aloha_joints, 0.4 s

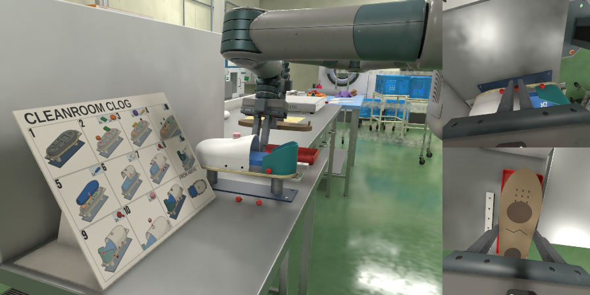R joints 83 58 -81 107 -93 94 -131, 573 -356 126, 0 0 -100, 0 -100 0, 93. L joints 91 0 -102 89 -90 97 -5, 548 -43 80, 2 32 -95, -100 6 0, 12. Torso joints 727. Base. Camera 255 911 339, 38 -89 -23, -92 -40 1
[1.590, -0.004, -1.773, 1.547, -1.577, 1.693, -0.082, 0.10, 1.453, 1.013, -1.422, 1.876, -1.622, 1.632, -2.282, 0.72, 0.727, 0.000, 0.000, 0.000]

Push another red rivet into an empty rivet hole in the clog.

[1.592, 0.023, -1.775, 1.574, -1.581, 1.690, -0.084, 0.00, 1.453, 1.012, -1.422, 1.876, -1.622, 1.633, -2.281, 0.65, 0.727, 0.000, 0.000, 0.000]
